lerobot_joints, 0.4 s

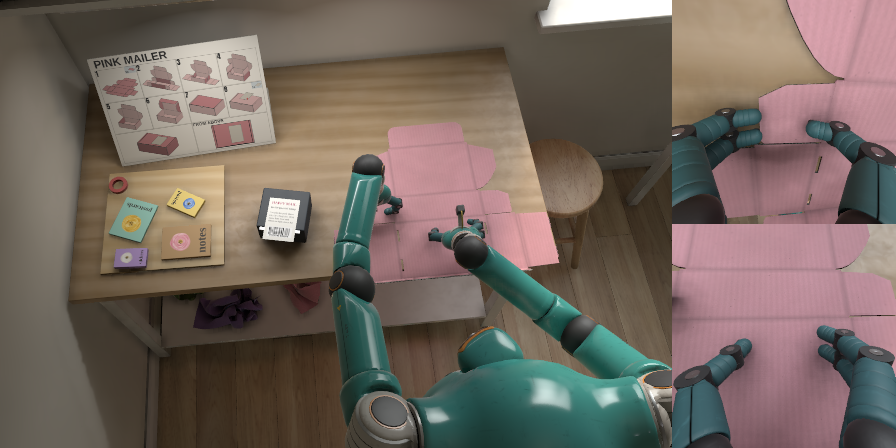R joints 41 6 -37 90 -4 -88 135, 537 -21 822, 61 -5 -79, 0 -100 7, 73, tips 0 -45 145, 12 44 147, -12 47 146. L joints 69 18 -28 34 47 -86 106, 607 167 802, 1 -10 -99, -1 -99 10, 43, tips 0 31 131, 12 -29 129, -12 -29 129. Torso joints 487. Base. Camera -128 297 2286, 44 -2 -90, -9 -100 -3
{"right_j1.pos": 41.1, "right_j2.pos": 5.5, "right_j3.pos": -36.6, "right_j4.pos": 89.7, "right_j5.pos": -4.2, "right_j6.pos": -88.1, "right_j7.pos": 135.3, "right_grip.pos": 58, "right_thumb_x.pos": 0.0, "right_thumb_y.pos": -45.1, "right_thumb_z.pos": 145.0, "right_index_x.pos": 11.5, "right_index_y.pos": 43.8, "right_index_z.pos": 146.8, "right_middle_x.pos": -11.5, "right_middle_y.pos": 46.6, "right_middle_z.pos": 145.8, "left_j1.pos": 68.7, "left_j2.pos": 17.9, "left_j3.pos": -27.8, "left_j4.pos": 34.3, "left_j5.pos": 46.6, "left_j6.pos": -86.4, "left_j7.pos": 106.2, "left_grip.pos": 34, "left_thumb_x.pos": 0.0, "left_thumb_y.pos": 30.8, "left_thumb_z.pos": 130.5, "left_index_x.pos": 11.5, "left_index_y.pos": -29.4, "left_index_z.pos": 129.5, "left_middle_x.pos": -11.5, "left_middle_y.pos": -29.5, "left_middle_z.pos": 129.3, "t1.pos": 487.4, "forward.pos": 0.0, "left.pos": 0.0, "turn_left.pos": 0.0}

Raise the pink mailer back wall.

{"right_j1.pos": 41.3, "right_j2.pos": 5.7, "right_j3.pos": -36.8, "right_j4.pos": 87.6, "right_j5.pos": -4.4, "right_j6.pos": -87.1, "right_j7.pos": 135.3, "right_grip.pos": 57, "right_thumb_x.pos": 0.0, "right_thumb_y.pos": -44.8, "right_thumb_z.pos": 146.1, "right_index_x.pos": 11.5, "right_index_y.pos": 44.2, "right_index_z.pos": 146.8, "right_middle_x.pos": -11.5, "right_middle_y.pos": 43.9, "right_middle_z.pos": 146.7, "left_j1.pos": 70.3, "left_j2.pos": 16.5, "left_j3.pos": -27.9, "left_j4.pos": 33.0, "left_j5.pos": 46.3, "left_j6.pos": -86.4, "left_j7.pos": 107.0, "left_grip.pos": 31, "left_thumb_x.pos": 0.0, "left_thumb_y.pos": 33.4, "left_thumb_z.pos": 129.2, "left_index_x.pos": 11.5, "left_index_y.pos": -33.0, "left_index_z.pos": 130.8, "left_middle_x.pos": -11.5, "left_middle_y.pos": -32.5, "left_middle_z.pos": 130.3, "t1.pos": 486.0, "forward.pos": -0.1, "left.pos": 0.0, "turn_left.pos": 0.0}
